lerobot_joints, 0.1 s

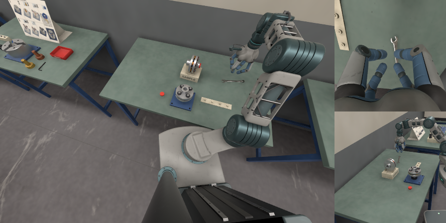R joints 80 -57 33 74 -1 74 39, 512 -333 141, 0 1 -100, 51 -86 -1, 30, tips 0 -23 156, 25 0 156, 0 25 156, -25 0 156. Torso joints 585. Base. Camera 0 157 684, 42 -4 -91, -9 -100 0
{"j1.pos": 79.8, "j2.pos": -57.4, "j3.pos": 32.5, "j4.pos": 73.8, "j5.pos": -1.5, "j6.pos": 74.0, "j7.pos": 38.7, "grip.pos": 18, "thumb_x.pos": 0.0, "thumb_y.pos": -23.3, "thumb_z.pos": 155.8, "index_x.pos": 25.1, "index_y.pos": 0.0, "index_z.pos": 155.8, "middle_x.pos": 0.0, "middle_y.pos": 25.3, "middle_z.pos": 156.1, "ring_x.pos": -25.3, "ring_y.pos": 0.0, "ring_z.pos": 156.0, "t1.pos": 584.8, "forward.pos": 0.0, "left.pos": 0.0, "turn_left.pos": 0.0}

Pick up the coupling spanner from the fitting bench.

{"j1.pos": 80.4, "j2.pos": -54.9, "j3.pos": 40.3, "j4.pos": 68.2, "j5.pos": 0.3, "j6.pos": 71.6, "j7.pos": 29.5, "grip.pos": 5, "thumb_x.pos": 0.0, "thumb_y.pos": -12.3, "thumb_z.pos": 150.8, "index_x.pos": 5.1, "index_y.pos": 0.0, "index_z.pos": 146.8, "middle_x.pos": 0.0, "middle_y.pos": 4.3, "middle_z.pos": 147.1, "ring_x.pos": -5.3, "ring_y.pos": 0.0, "ring_z.pos": 147.0, "t1.pos": 585.0, "forward.pos": 0.2, "left.pos": 0.0, "turn_left.pos": 0.0}
